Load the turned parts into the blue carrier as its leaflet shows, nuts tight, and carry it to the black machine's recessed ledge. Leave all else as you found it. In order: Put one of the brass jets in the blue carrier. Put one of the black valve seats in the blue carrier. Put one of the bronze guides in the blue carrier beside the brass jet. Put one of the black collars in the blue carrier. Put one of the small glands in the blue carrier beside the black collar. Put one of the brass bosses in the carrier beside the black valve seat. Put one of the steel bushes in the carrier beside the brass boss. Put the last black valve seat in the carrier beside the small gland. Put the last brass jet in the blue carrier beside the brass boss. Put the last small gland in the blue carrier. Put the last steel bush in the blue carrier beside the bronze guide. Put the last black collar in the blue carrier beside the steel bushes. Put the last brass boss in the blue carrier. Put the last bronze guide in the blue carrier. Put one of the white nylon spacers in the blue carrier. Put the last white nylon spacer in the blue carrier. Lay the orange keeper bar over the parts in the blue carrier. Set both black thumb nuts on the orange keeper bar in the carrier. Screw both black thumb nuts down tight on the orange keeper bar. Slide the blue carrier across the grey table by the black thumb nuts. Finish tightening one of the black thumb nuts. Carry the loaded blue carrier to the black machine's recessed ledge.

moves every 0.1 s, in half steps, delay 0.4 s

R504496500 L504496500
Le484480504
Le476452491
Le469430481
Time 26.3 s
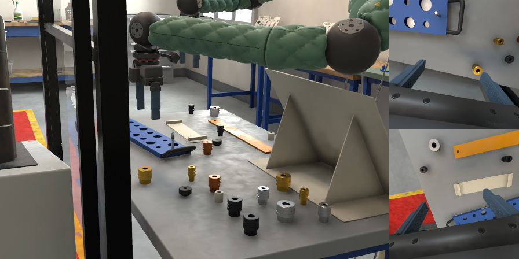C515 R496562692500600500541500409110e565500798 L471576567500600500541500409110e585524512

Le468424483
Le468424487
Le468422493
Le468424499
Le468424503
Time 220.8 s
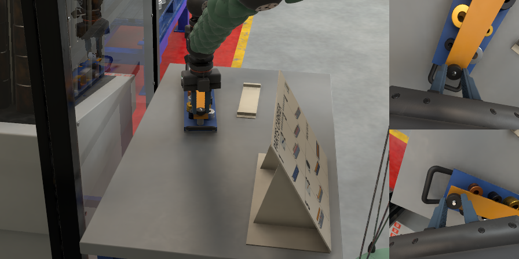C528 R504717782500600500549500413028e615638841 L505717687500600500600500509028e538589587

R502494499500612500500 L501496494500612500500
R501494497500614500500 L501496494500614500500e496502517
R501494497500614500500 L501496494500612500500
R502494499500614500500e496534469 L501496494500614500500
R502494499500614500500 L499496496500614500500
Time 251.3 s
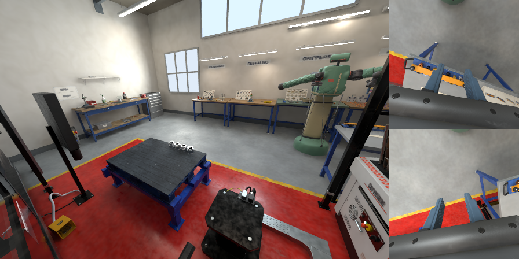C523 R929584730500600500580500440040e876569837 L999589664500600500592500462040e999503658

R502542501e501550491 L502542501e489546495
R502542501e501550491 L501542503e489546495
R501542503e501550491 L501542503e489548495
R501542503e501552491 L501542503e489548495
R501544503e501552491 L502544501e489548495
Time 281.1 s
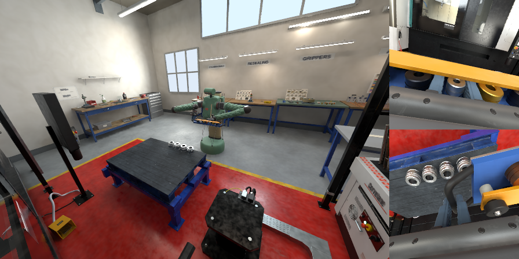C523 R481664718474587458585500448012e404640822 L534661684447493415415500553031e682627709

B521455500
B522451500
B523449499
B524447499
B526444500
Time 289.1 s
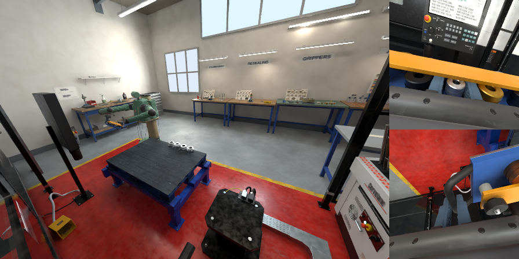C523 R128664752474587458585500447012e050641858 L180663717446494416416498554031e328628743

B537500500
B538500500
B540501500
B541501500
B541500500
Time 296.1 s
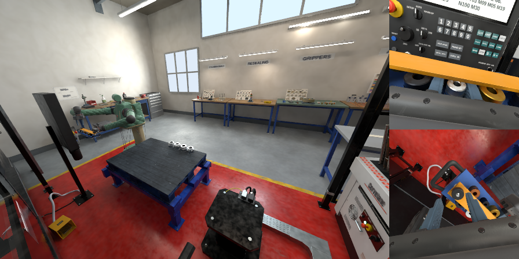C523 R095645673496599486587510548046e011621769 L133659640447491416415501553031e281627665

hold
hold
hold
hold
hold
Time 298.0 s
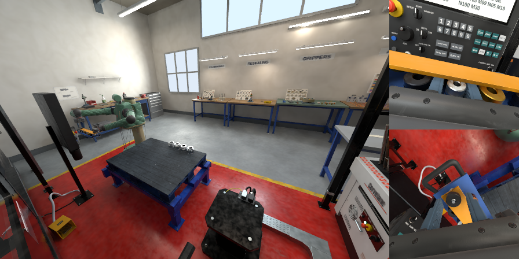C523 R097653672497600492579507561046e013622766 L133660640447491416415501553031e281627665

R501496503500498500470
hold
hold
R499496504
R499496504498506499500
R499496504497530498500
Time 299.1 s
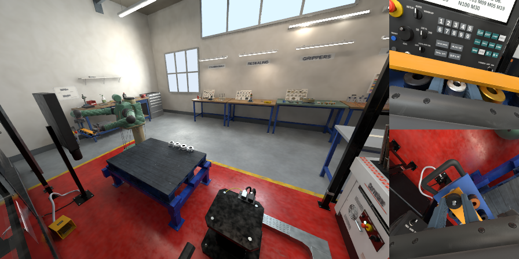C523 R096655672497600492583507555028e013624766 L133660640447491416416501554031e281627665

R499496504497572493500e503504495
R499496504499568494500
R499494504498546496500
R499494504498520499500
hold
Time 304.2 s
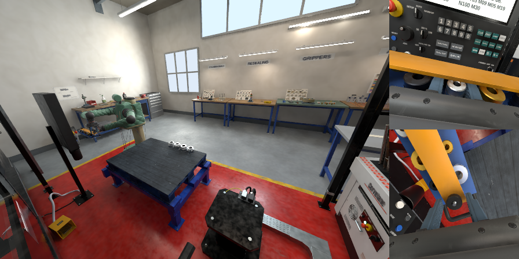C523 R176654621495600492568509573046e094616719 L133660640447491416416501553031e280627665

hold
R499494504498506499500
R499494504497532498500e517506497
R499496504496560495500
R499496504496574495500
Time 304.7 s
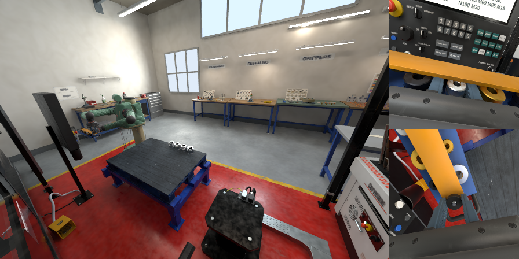C523 R176655621496600492567509574029e094617719 L133660640447491416416501553031e280627665

R499496504497578493500e521510495
R499494504496580492500
R499494504496574495500
R499496504498548496500
hold
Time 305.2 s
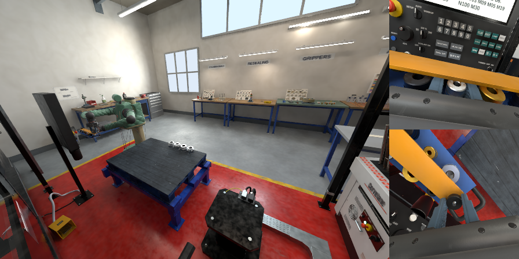C523 R177655621495600492591508540029e094616719 L133660640447490416416501554031e280627665

R498496503498504499500
hold
R499494504
hold
R499494504500500500518
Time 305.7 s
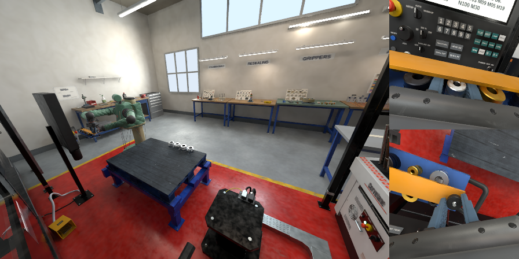C523 R177655621496600492600504499028e094617719 L133660640446491416416501554031e281627665

R499496504
hold
hold
R501484506
R500464507
R493440514e516474501
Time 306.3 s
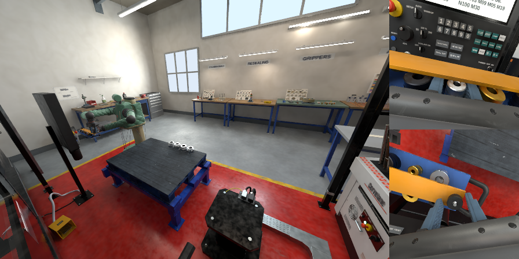C523 R176654621496600492600504499046e094617719 L133660640446491416416501554031e281627665

R473418525497502501500
R448416538497506501500
R422438549497508501500
R406470555498508499500e411500525
R394486557498510499500e400508531
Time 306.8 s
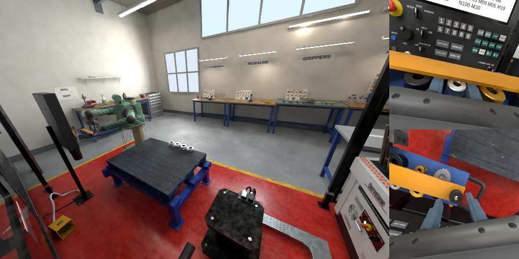C523 R176647622496600492600504499046e094613720 L133660640447491416416501553031e280627665

R394492557497510501500e403512534
R394494557497510501500e406514536
R393494558497510501500e403516544
R395496560498508499500e411518544 L503484499
R398496562500508500500 L509486494
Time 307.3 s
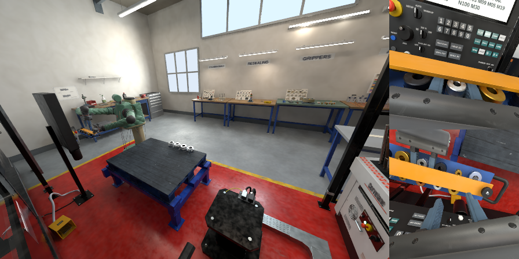C523 R154636634495599489600504491046e072607727 L133660640447491416416501554031e281627665

R401496568499510502500 L518488488
R409498574497510501500 L527492482
R413500584497510501500e417520562 L537494474
R419504588497508501500e421518567 L544496467e543508522
R423504593497510501500e423518571 L553498461e552508527
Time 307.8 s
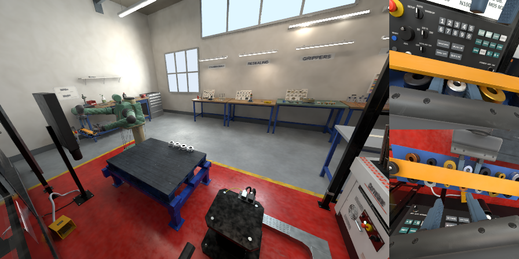C523 R127636648494599487599504483046e044609740 L135660639446491416416501554031e282628666

R424504596498510499500e427522574 L563502453e557512533
R427506595498510499500e430522576 L570504446e560518540
R424506596498508499500 L580508438e564520545
R425506594499508502500 L584510436e556522545
R425504594499510502500 L585512434e556518545
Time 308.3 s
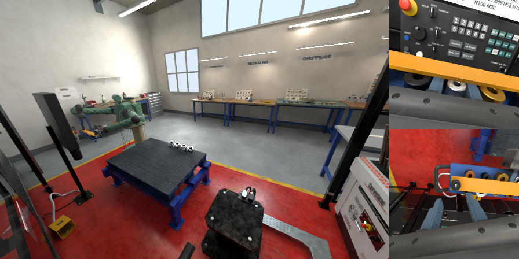C523 R106637669492598484597504475046e021611759 L145663631445490417416501555031e294630672

R427504595498510499500 L586510433e547516541
R424504596498510499500 L588512434e541514540
R424506596498510499500 L588514434
R428506594497508501500 L585514434
R426504592497508501500 L586514433
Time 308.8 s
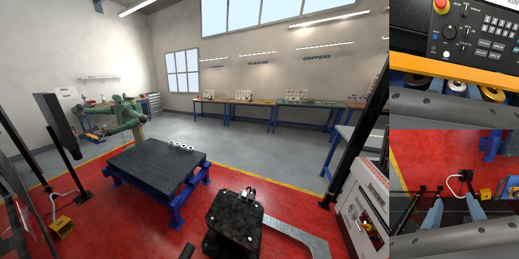C523 R086639692490598483594503467046e003615782 L166670614445491417417501555031e312636686

R424504596497510501500e464520611 L586516433
R425506594498510499500e473520609 L584516436
R424504596498510499500e475522616 L585516434
R425506594497508501500e482524616 L585518434
R425504594497508501500e489518620 L583520433
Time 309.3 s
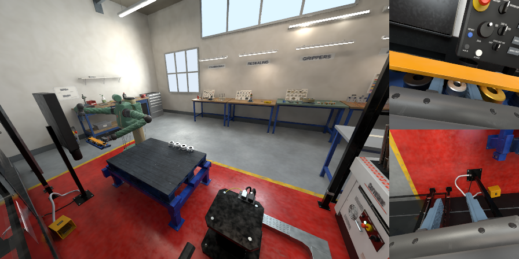C523 R067641715489598481591502460046e000620811 L188678597445491417417501555031e323640698

R424506596497510501500 L583522433
R425504594497510501500 L583522433
R430504590497508501500 L582522435
R440504578500508500500 L582524435
R459502554500506500500 L581522436
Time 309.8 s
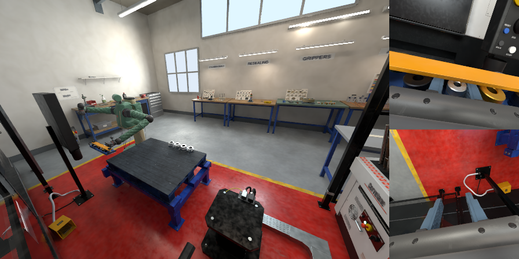C523 R048643739488597479588501452046e000625845 L210688580445491417417501555031e327642703

R474502531 L578522437
L572522443e473496465
R496498507 L564514447
L557508454
L550504461
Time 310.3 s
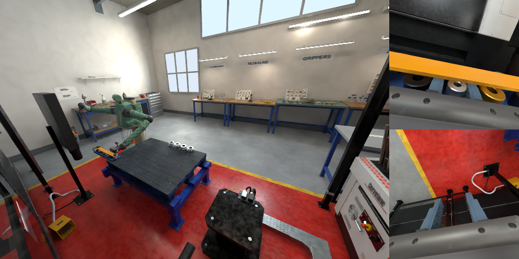C523 R033645756486597478585500447046e000630875 L232698563445490417417501555031e326642701

L543502469
L535496473
R499498504 L526494479
L516488487e485512487
L507484493
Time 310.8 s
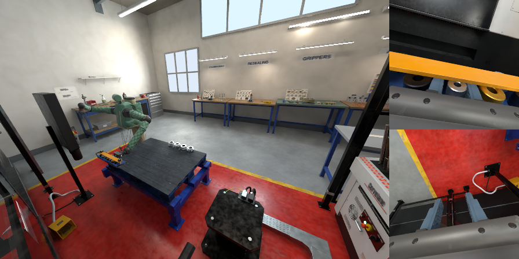C523 R032645757486597478585500447046e000630878 L247707551445491417416500555031e321643696

L506482499
hold
hold
hold
L499482502
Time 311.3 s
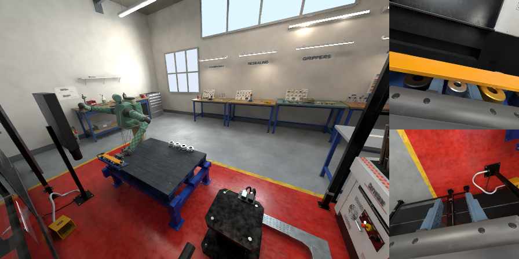C523 R032645757486597478585500447046e000630878 L252710547446491416416501554031e319645693

hold
hold
hold
hold
hold
B501500500
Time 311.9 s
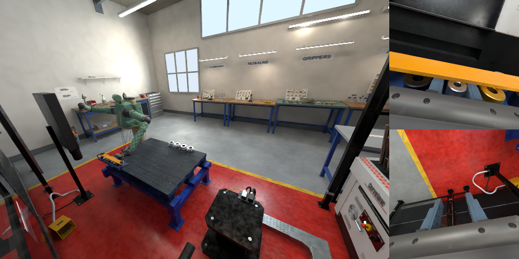C523 R032645757486597478585500447046e000630878 L253710546447491416416501554031e319645693

B502500500
R498500503 B504500500
B505500500
B506500500
B507500500
B508500500
B509500500
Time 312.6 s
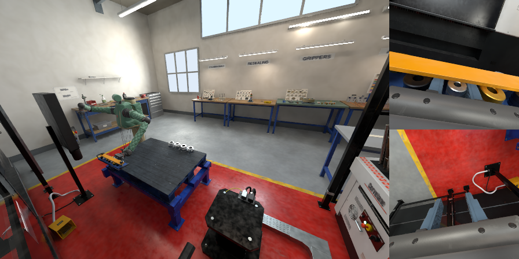C523 R032645756486597478585500447046e000630877 L252710546447491416416501553031e318645693

B509500500
B510500500
B511500500
B511500500
B511500500
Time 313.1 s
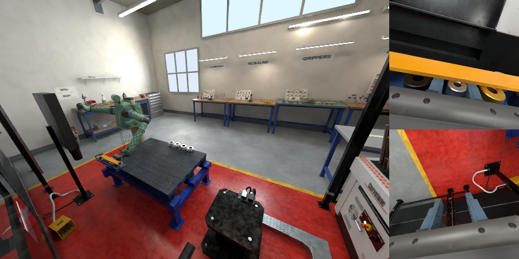C523 R030645753486597478585500447046e000630874 L250710542447491416416501553031e316645689

B512500500
R499496504 B512500500
B511500500
B510500500
B510500500
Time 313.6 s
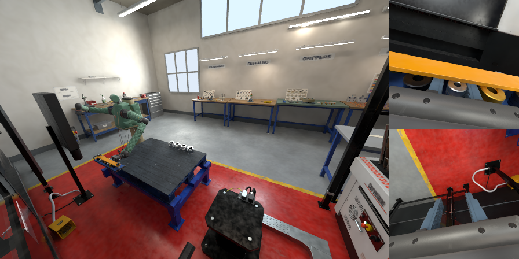C523 R027645748486597478585500447046e000630869 L247710538447491416416501554031e313645685

B509500500
B508500500
B508500500
B507500500
B505500500
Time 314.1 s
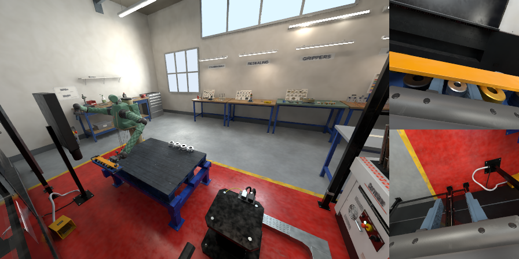C523 R024645744486597478585500447046e000630865 L244710533447491416416501553031e311645680

B504500500
hold
B502500500
hold
hold
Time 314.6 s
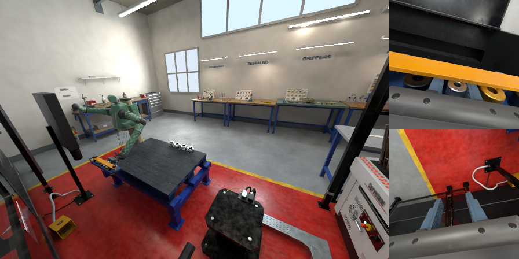C523 R022645741486597479585500447046e000630861 L242710530447491416416501554031e309645677

B502500500
B504500500
B505500500
B506500500
B507500500
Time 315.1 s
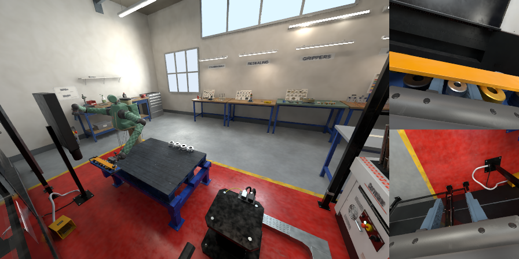C523 R021645740486597478585500447046e000630861 L242710530447491416416501554031e308645676

B508500500
B509500500
B510500500
B510500500
B510500499
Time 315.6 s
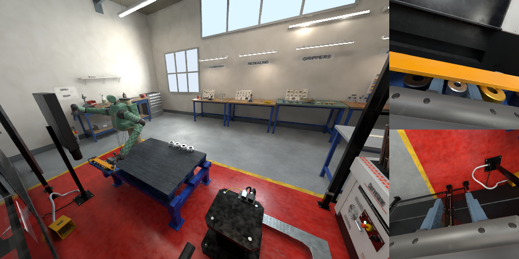C523 R020645738486597478585500447046e000630858 L240710527447491416416501553031e306645674

B511500499
B512500500
B511500500
B511500500
B511500500
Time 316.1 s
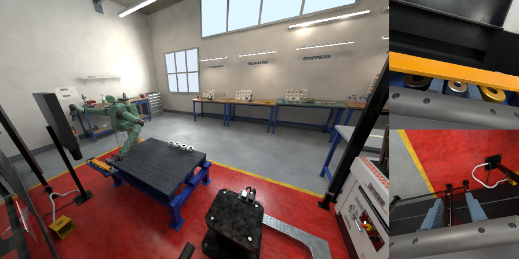C523 R017645734486597479584500447046e000630854 L237710523447491416416501554031e304645670

B510500500
B510500500
B509500500
B508500500
B507500500
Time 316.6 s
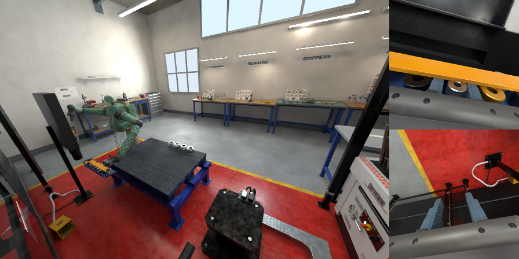C523 R014645729486597478585500447046e000630850 L234710518447491416416501554031e301645665

B506500500
B505500500
B504500500
hold
hold
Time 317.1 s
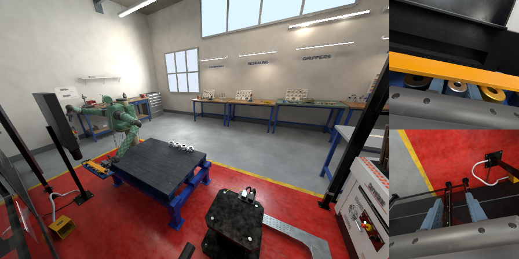C523 R012645725486597478585500447046e000630846 L232710514447491416416501554031e298645661

B501500500
B502500500
B503500500
B504500500
B505500500
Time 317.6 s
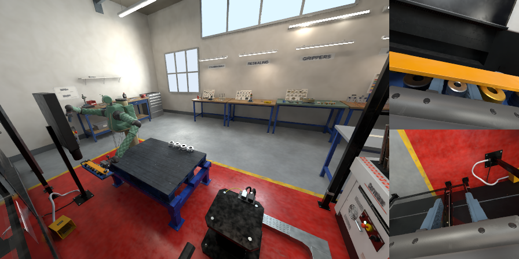C523 R011645724486597478585500447046e000630845 L231710513447491416416501554031e297645660

B506500500
B507500500
B509500500
B509500500
B510500500
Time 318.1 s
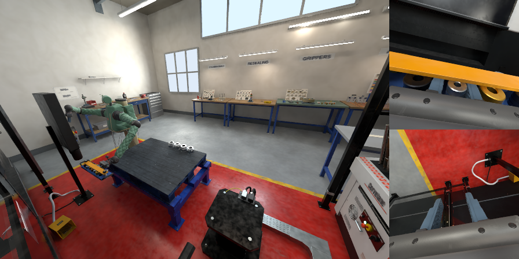C523 R010645722486597479585500447046e000630843 L230710511447491416416501554031e296645658

B511500500
B511500500
B511500500
B511500500
B511500500
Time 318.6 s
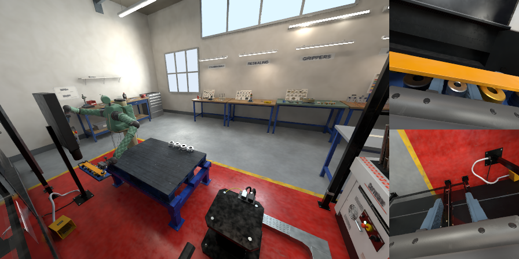C523 R007645718486597478585500447046e000630839 L228710508447491416416501554031e294645655

B511500500
B511500500
B510500500
B509500500
B509500500
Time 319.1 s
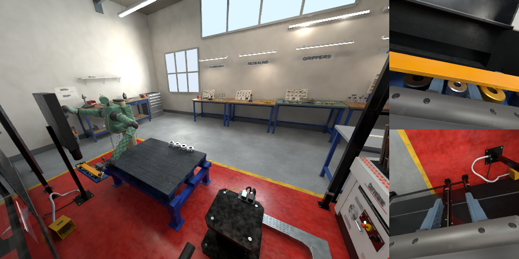C523 R004645714486597478585500447046e000630835 L225710503447491416416501554031e291645650

B508500500
B507500500
B505500500
B504500500
B503500500
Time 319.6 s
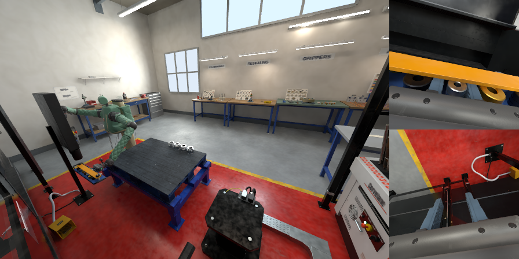C523 R002645710486597478585500447046e000630830 L222710499447490416416501554031e288645646

hold
hold
B501500500
B503500500
B504500500
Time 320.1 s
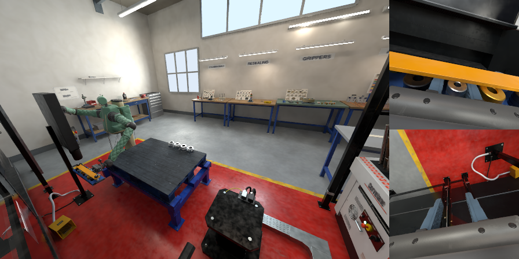C523 R001645708486597478585500447046e000630828 L221710497447491416416501554031e287645644

B504500500
B506500500
B507500500
B508500500
B509500500
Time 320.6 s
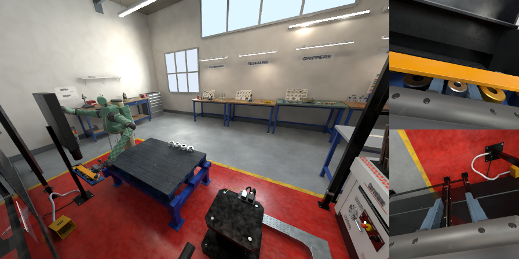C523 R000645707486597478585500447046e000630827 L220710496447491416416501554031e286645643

B510500500
B510500500
B510500499
B511500500
B511500500
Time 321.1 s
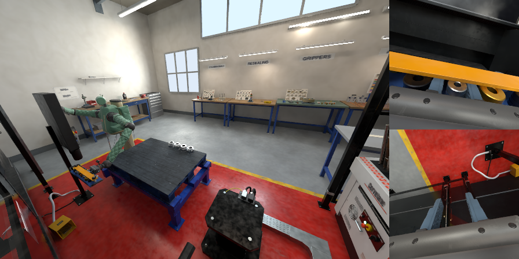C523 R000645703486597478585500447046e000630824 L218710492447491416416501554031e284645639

B511500500
B511500500
B511500500
B511500500
B510500500
